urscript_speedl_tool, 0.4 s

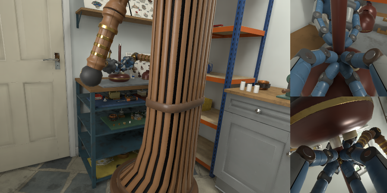R -202 141 1591, -39 35 -85, 22 -86 -46, 17, tips 0 -16 178, 17 0 179, 0 21 181, -17 0 179. L -230 150 1528, 40 29 87, 73 -68 -11, 5, tips 0 19 179, 18 2 178, 3 -5 170, -6 5 172. Base. Camera 1123, 1 24 97, 100 -6 0

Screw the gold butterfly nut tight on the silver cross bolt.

speedl(in_tool([0.000, 0.001, 0.001, -0.01, 0.00, 1.71]), a=5) # right
rq_move(253) # right
set_thumb([0.000, -0.002, 0.003]) # right
set_index([0.000, 0.000, 0.000]) # right
set_middle([0.000, -0.008, -0.004]) # right
set_ring([0.000, 0.000, 0.000]) # right
speedl(in_tool([0.000, 0.000, 0.000, 0.00, 0.00, 0.00]), a=5) # left
rq_move(255) # left
set_thumb([0.003, -0.006, -0.006]) # left
set_index([-0.002, -0.003, -0.002]) # left
set_middle([0.000, 0.002, -0.002]) # left
set_ring([0.005, 0.001, -0.006]) # left
set_base([0.000, 0.000, 0.000])
